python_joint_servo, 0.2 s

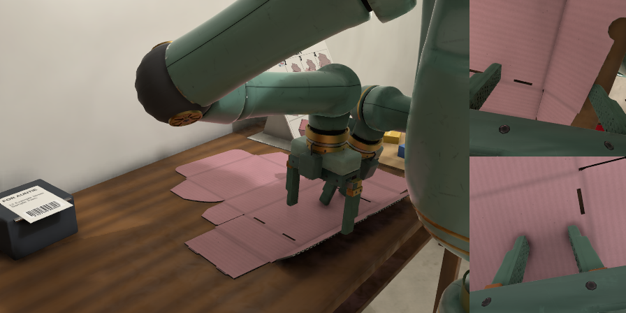R joints 5 7 -42 107 25 -106 76, 356 -67 17, 35 -1 -93, -2 -100 0, 50. L joints 62 26 -102 116 80 -99 36, 289 72 56, 3 1 -100, -100 2 -3, 110. Torso joints 389. Base. Camera -165 675 463, 69 -62 -38, -67 -74 0
right.servo_j([0.082, 0.119, -0.726, 1.872, 0.428, -1.851, 1.335])
right.gripper.move(0.050)
left.servo_j([1.075, 0.456, -1.774, 2.026, 1.393, -1.723, 0.621])
left.gripper.move(0.110)
torso.move(0.389)
base.move(0.000, 0.000, 0.000)

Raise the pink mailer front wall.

right.servo_j([0.088, 0.127, -0.732, 1.846, 0.435, -1.825, 1.324])
left.servo_j([1.093, 0.458, -1.758, 2.022, 1.412, -1.725, 0.616])
base.move(0.000, 0.000, -0.001)
